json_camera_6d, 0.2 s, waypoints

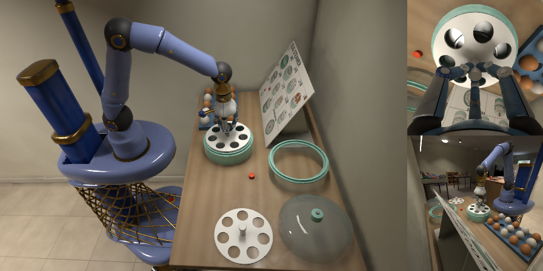R 92 -24 1016, 14 73 67, 14 -68 72, 6, tips 0 -11 145, 9 5 145, -10 6 146. Base. Camera 780, -13 -73 -67
{"arm": {"position": [0.092, -0.024, 1.016], "rotation": [-0.981, 0.006, 0.196, 0.139, -0.685, 0.716], "gripper": 0.006, "thumb": [0.000, -0.011, 0.145], "index": [0.009, 0.005, 0.145], "middle": [-0.010, 0.006, 0.146]}, "base": [0.000, 0.000, 0.000]}

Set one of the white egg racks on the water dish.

{"arm": {"position": [0.092, -0.024, 1.017], "rotation": [-0.980, 0.005, 0.197, 0.140, -0.685, 0.715], "gripper": 0.000, "thumb": [0.001, 0.002, 0.139], "index": [-0.007, -0.003, 0.134], "middle": [0.008, -0.005, 0.134]}, "base": [0.000, 0.000, 0.000]}
